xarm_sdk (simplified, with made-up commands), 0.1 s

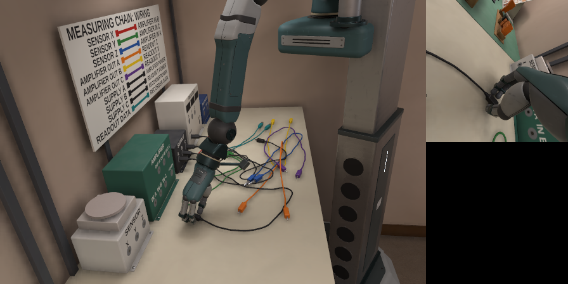R 150 582 16, 21 3 -98, -11 99 1, 23, tips 15 28 124, 23 65 125, 7 66 125. Base. Camera -381 1036 567, 62 -65 -44, -75 -66 -9
arm.set_servo_cartesian([150.2, 582.3, 16.1, 179.6, 12.0, -173.9])
arm.set_gripper_position(200)
arm.move_thumb(15.2, 27.5, 124.0)
arm.move_index(23.3, 64.7, 124.8)
arm.move_middle(6.9, 65.7, 124.9)
base.move(0.0, 0.0, 0.0)

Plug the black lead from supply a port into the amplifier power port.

arm.set_servo_cartesian([150.5, 581.8, 14.7, 179.7, 12.0, -173.8])
arm.set_gripper_position(156)
arm.move_thumb(15.2, 31.5, 125.0)
arm.move_index(24.3, 61.6, 125.7)
arm.move_middle(6.9, 61.7, 125.9)
